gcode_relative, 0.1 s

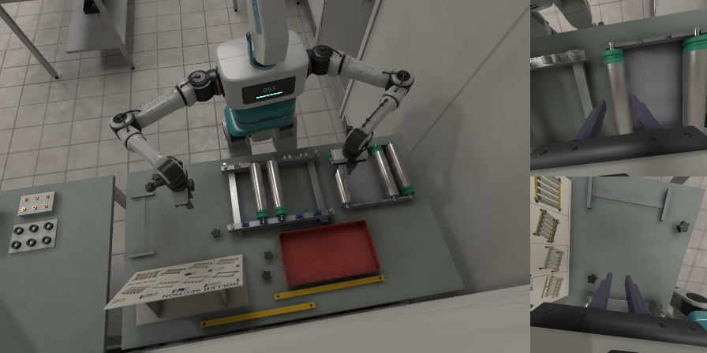R 420 -390 1018, -1 0 -100, -99 11 1, 30. L 429 236 941, 0 0 -100, 11 99 0, 58. Base. Camera 914 -221 2127, -42 11 -90, 27 96 -1

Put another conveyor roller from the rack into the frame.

T2 G91 G1 X0.2 Y0.9 Z-8.9
